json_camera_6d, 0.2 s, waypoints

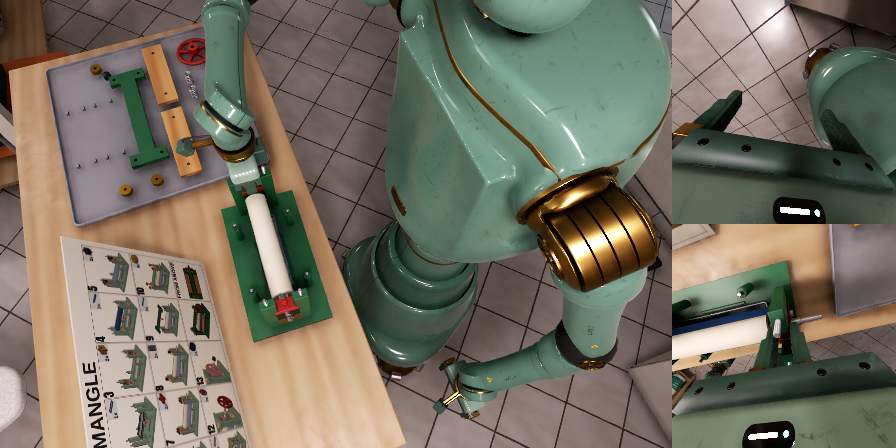R -167 -81 890, 1 41 91, -31 -87 39, 18. L 303 426 1175, -1 42 91, -35 -85 39, 110. Base. Camera 1765, 1 -42 -91
{"right": {"position": [-0.167, -0.081, 0.890], "rotation": [-0.951, 0.286, -0.119, -0.309, -0.866, 0.392], "gripper": 0.018}, "left": {"position": [0.303, 0.426, 1.175], "rotation": [-0.937, 0.312, -0.158, -0.349, -0.852, 0.391], "gripper": 0.110}, "base": [0.000, 0.000, 0.000]}

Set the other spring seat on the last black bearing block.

{"right": {"position": [-0.168, -0.086, 0.879], "rotation": [-0.951, 0.286, -0.118, -0.309, -0.866, 0.393], "gripper": 0.018}, "left": {"position": [0.303, 0.426, 1.175], "rotation": [-0.937, 0.312, -0.158, -0.349, -0.851, 0.391], "gripper": 0.110}, "base": [0.000, 0.000, -0.001]}
